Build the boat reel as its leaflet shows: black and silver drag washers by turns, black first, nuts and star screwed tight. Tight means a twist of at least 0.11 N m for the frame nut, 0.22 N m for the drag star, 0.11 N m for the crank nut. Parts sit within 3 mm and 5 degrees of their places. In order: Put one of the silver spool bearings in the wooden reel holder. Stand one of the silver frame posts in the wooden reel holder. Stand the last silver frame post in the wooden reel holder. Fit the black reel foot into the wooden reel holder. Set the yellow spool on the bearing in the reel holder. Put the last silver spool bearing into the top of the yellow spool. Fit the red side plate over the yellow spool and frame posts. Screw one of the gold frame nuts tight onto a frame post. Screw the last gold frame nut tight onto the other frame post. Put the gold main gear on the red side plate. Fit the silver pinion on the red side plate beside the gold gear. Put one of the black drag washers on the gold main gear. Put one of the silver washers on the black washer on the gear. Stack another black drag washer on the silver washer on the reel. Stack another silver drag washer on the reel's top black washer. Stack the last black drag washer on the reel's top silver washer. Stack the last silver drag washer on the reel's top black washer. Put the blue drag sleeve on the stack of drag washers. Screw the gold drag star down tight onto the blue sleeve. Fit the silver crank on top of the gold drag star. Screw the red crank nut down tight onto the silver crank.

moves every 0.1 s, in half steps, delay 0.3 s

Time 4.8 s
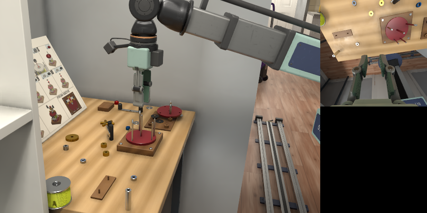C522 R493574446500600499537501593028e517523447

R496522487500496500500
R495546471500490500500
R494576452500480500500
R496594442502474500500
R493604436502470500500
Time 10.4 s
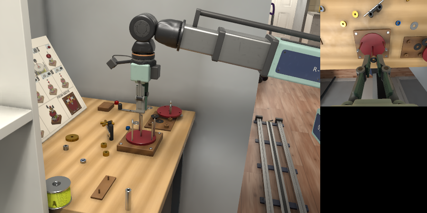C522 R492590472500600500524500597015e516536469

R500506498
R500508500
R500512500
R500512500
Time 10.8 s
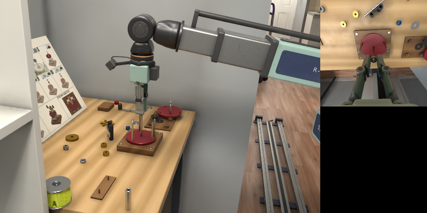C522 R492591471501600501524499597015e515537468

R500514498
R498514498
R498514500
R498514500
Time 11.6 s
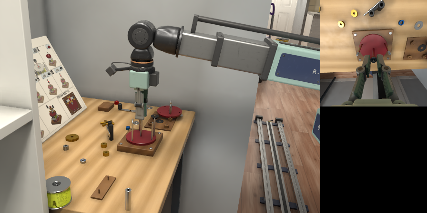C522 R492595471501600501524499597015e516540468

R498514500
R498512500
R498514500
R498514500
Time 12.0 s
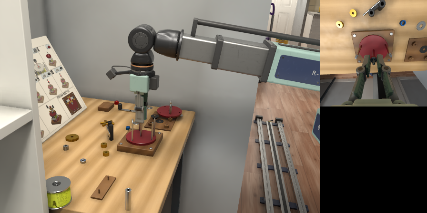C522 R492597471501600501524499597015e516543468

R498516500
R498514500
R498514500
R498514500
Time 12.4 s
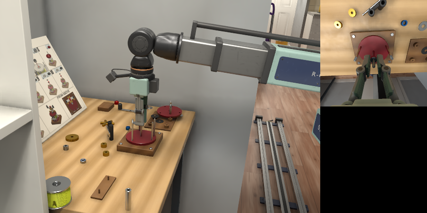C522 R492600471501600501524499597015e516545468

R500514500
R500514500
R500514500
R498514500
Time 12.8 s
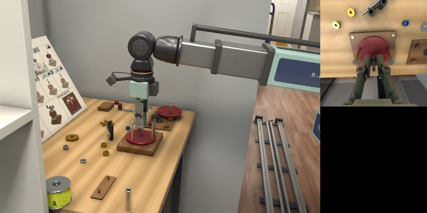C522 R492602471501600501524499597015e516547468

R498514500
R498514500
R498516500
R498516500
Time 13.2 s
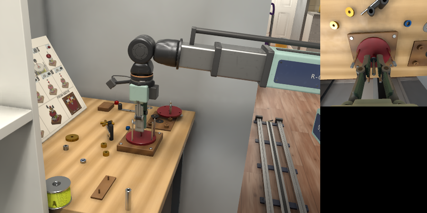C522 R492605471501600501524499597015e516549468

R498514500
R498512498
R498512498
R498512498
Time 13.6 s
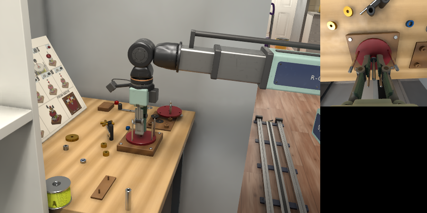C522 R492607471501600501524499597015e516551468

hold
R498506500498500500500
hold
hold
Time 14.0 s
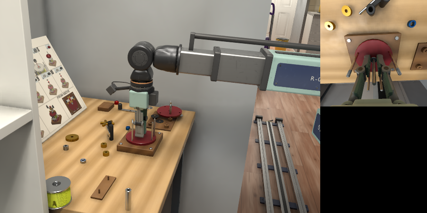C522 R492609471501600501524499597015e516553468

R500500500500500500500
hold
hold
hold
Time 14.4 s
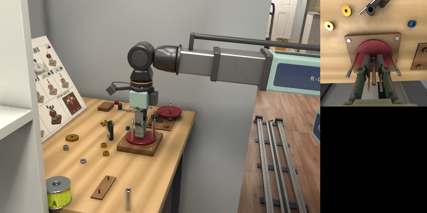C522 R492609471501600500524499597015e516553468

R500500500500500500514
R500500500500500500506
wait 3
R498484500
R496462499
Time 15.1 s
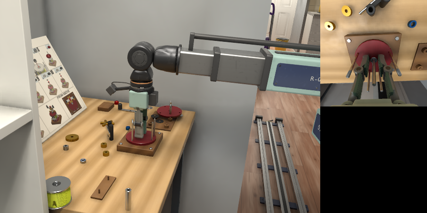C522 R492609471501600500524499597021e516553468

R498436500
R500420500
R500416490500498500500
R497418471500494500506
R497436435500488500500
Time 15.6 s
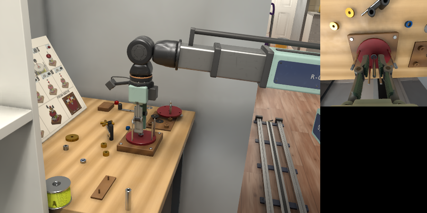C522 R491603471501600500524499597021e515548468

R497458400500480500500
R499484378500476500500
R498498368500474500500
R500510368498474500500
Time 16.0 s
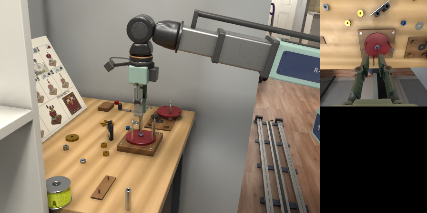C522 R491589467501600500521499598022e515536464

R500514368498472500500
R498520370498472500500
R498524372500472500500
R496530373500472500500
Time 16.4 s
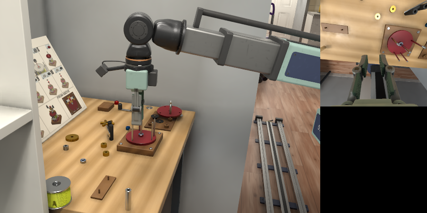C522 R491587444501600501506499600027e514534445

R497530374498474500500
R499532378498476502500
R499532386498478502500
R497534410498482500500
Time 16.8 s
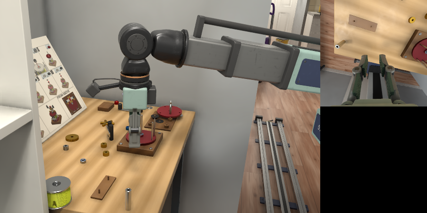C522 R490592421501600501489499599027e513538425

R497532437498488500500
R498524465
R501512484
hold
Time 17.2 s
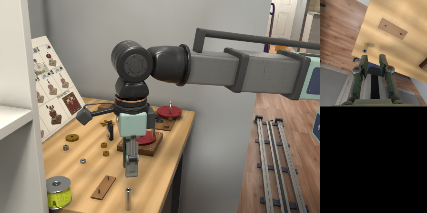C522 R489597401501600501475499597027e513543408

R500500498500500500500
R500500500
hold
R500506500
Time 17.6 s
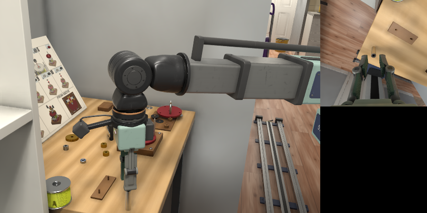C522 R489600397500600500473500596027e512545405

R500514500
R500528500
R500542500
R500540500
R500530500
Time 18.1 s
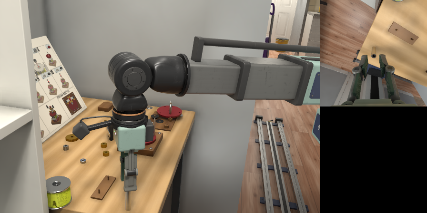C522 R489601397501600500473500596027e512546404

R500514500
hold
hold
R500500500500500500481
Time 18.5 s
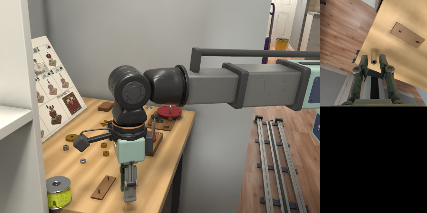C522 R489608397501600500473500596027e512552404

hold
hold
hold
hold
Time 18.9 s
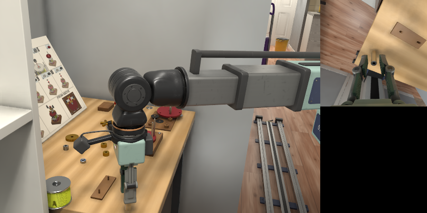C522 R489608397501600500473500596024e512552404

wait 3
R499494504
R500482514
R502470537500504500500
R502458569500512500500
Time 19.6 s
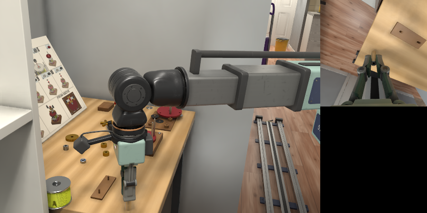C522 R489608397501600500473500596012e512552404

R503452600500518500500
R502452618500520500500
R501452626502522500500
R498452628502524500500
